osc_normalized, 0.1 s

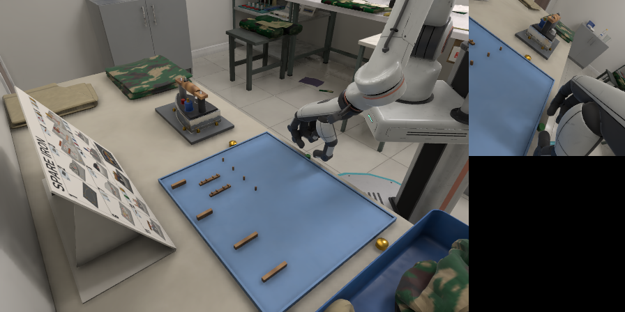R 388 249 21, 0 0 -100, 65 -76 0, 20, tips 24 38 154, 24 96 156, 9 62 105, -14 57 94, -31 56 84. Base. Camera 537 955 551, 7 -79 -61, -100 -8 -2

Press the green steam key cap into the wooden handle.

[-0.007, -0.001, -0.004, -0.002, -0.003, -0.016, 0.81, 0.000, 0.006, 0.000, 0.000, -0.006, 0.000, 0.000, 0.000, 0.000, 0.000, 0.000, 0.000, 0.000, 0.000, 0.000, 0.000, 0.000, 0.000]
